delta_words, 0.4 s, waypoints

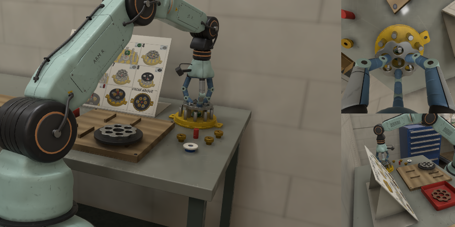R 113 337 1185, 0 100 0, -9 0 100, 34, tips 0 -25 146, 22 13 146, -21 12 146. Base. Camera 409, 2 31 95, 100 -6 0

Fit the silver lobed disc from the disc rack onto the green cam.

R down 9 tipaway 0 close 15t500522490i472485484m527485484 B500500500
